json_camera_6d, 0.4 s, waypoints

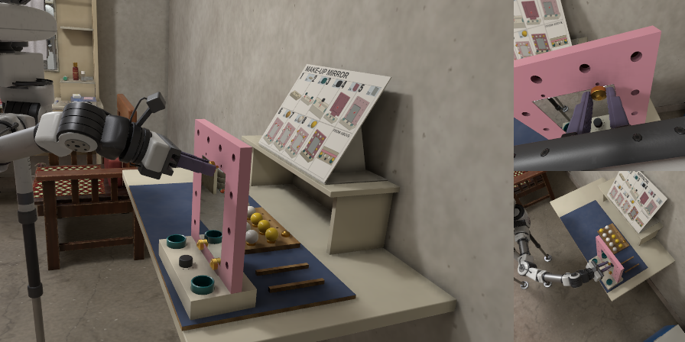R -95 -7 802, 83 28 49, 41 29 -86, 21. Base. Camera 501, 7 -96 -28
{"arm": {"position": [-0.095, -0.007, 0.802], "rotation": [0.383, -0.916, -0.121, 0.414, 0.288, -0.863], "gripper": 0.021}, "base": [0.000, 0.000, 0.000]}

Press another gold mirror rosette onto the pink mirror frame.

{"arm": {"position": [-0.083, -0.008, 0.809], "rotation": [0.383, -0.916, -0.121, 0.414, 0.287, -0.864], "gripper": 0.013}, "base": [0.000, 0.000, 0.000]}
